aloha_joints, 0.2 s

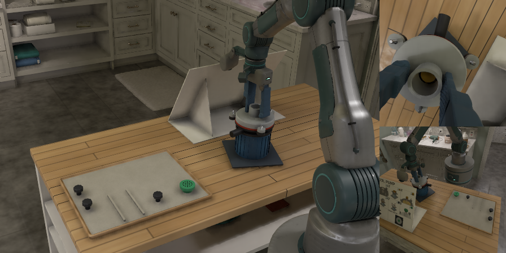R joints 10 30 94 0 57 67, 593 -102 162, 0 0 -100, 98 22 0, 52. Torso joints 185. Camera -511 624 805, 80 -37 -48, -41 -91 2
[0.180, 0.515, 1.636, 0.000, 0.991, 1.173, 0.58, 0.185]

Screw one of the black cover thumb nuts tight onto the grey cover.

[0.177, 0.491, 1.620, 0.000, 1.031, 1.171, 0.58, 0.185]
